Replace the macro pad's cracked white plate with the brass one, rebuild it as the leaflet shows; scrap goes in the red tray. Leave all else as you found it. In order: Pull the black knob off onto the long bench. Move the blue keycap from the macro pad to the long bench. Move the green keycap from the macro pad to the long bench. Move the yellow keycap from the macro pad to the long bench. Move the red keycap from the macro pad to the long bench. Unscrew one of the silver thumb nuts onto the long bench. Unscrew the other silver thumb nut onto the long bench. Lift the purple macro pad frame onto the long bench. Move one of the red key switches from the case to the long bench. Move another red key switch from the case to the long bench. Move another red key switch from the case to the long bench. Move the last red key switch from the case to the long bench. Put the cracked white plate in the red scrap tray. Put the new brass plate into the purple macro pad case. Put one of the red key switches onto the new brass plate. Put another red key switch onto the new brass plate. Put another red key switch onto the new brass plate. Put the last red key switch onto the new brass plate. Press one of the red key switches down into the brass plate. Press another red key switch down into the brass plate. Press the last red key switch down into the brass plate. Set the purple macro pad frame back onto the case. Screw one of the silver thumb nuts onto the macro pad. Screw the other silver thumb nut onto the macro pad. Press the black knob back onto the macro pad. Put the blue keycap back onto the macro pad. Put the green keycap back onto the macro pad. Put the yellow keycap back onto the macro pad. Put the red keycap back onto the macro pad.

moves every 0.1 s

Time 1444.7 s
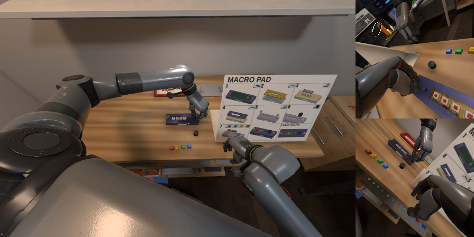C556 R554636304500600501478499597031t517523623i526571625m506571625r487540567e598605203 L522639350498600505418496556001t517461623i524443624m506444624r486458557e427575328 E522556

L501500500499529501500t501494498m500502500
L501500500499528500500
L500500500500523500500
L500500499500517500500
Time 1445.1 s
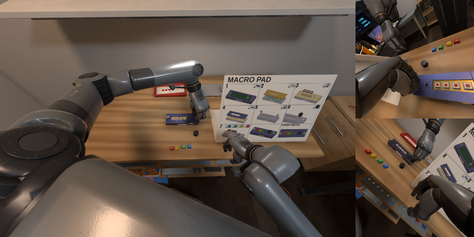C556 R554636303500600501478499597031t517523623i526571625m506571625r487540567e598605203 L521639351500600505448496585000t518460623i524444624m506445624r486458557e437575331 E522556

L501500499500509501500
hold
hold
hold
L500499499500499500500t500498499i500499500m500499500r500501502
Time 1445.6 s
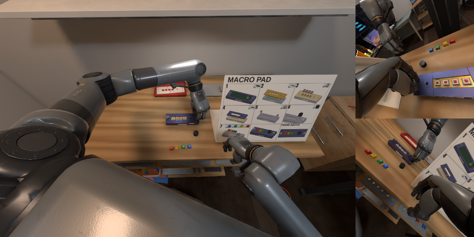C556 R554636303500600501478499597031t517523623i526571625m506571625r487540567e598605203 L522639351500600505452496588000t518461623i524444624m506445624r486458557e439575332 E522556

L501498499499492500500t499504500i500496500m500495500r500502506
L502498499499483500500t499508501i501494501m500493501r500502507
L501498499500469501500t499508501i501494501m500493501r500502507
L500499499501458501500t499506500r500500505
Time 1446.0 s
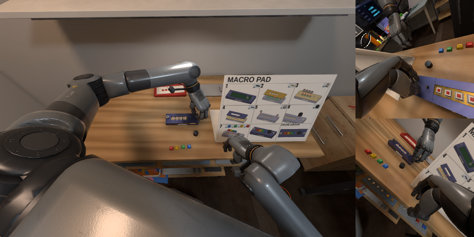C556 R554636304500600501478499597031t517523623i526571625m506571625r487540567e598605203 L522638350497600504426495567013t517468624i525438625m506438625r487460565e433576330 E522556

L499499499501453500500t500503500e461496487
L499500500500453499500t500501500
L500500500500454499500t500499500
L500500499500455499500
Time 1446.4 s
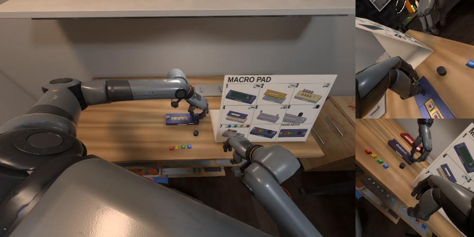C556 R554636303500600501478499597031t517523623i526571625m506571625r487540567e598605203 L524638350495600501400495505016t517470624i525437625m506437625r487460567e419575325 E522556

L501500498501455499500
L501500498501455499500
L501500499501454499500
L501501501501454500500
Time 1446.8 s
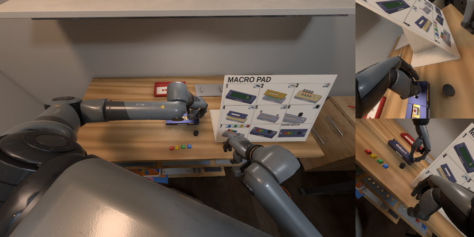C556 R554636304500600501478499597031t517523623i526571625m506571625r487540567e598605203 L525638350496600499414496450015t517469624i525437625m506437625r487460567e416585317 E522556

L501502501501454500500
L501502501501455500500
L500501500501463501500
L500500500501473501500
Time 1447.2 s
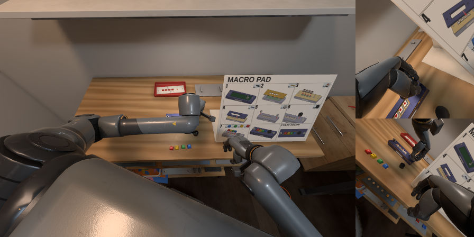C556 R554636304500600501478499597031t517523623i526571625m506571625r487540567e598605203 L526638351498600497463496407015t516469624i525437625m506437625r487460567e425599311 E522556

L500501500501485501500
hold
hold
L499500500
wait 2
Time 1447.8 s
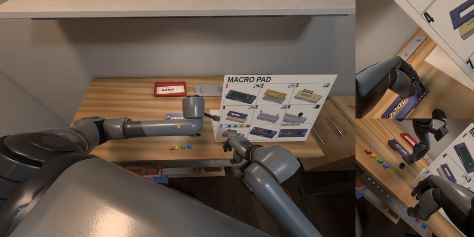C556 R554636304500600501478499597031t517523623i526571625m506571625r487540567e598605203 L526639351497600497472497404015t516469624i525437625m506437625r487460567e429602310 E522556

Lt500495500i499506500m500505500
hold
Lt500495500i499507500m500506500
Lt500500499i500502499m500506499
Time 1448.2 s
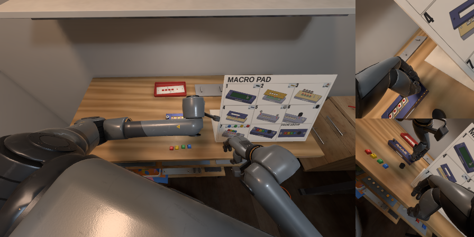C556 R554636304500600501478499597031t517523623i526571625m506571625r487540567e598605203 L526639351497600497471497404009t516467624i525441626m506441625r487460567e429602310 E522556

Lt501495499i500504499m500502499r500500499
Lt501491497i500505498m500503498r500500497
Lm500501499
Lt501492498i500504499r500500497
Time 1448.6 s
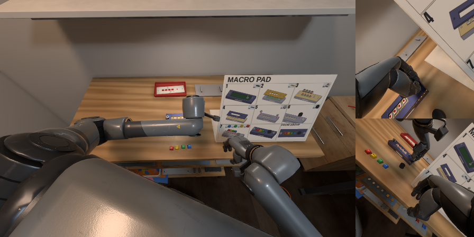C556 R554636304500600501478499597031t517523623i526571625m506571625r487540567e598605203 L526639351497600497471497404008t517466624i524442625m506442625r487460564e429602310 E522556

Lt500494499m500502499r500500497
Lr500500497
L500501500t500493498r500500497
Lr500499498
Lr500499498
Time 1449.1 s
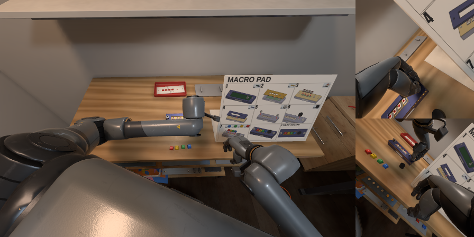C556 R554636304500600501478499597031t517523623i526571625m506571625r487540567e598605203 L526639351497600497471497404008t516466624i524442625m506441625r487459560e429602310 E522556

Lt501493498i500505498
L500500500499503500500
L500500500499509500500t501492498
L499501500500516500500m500503499r500499499
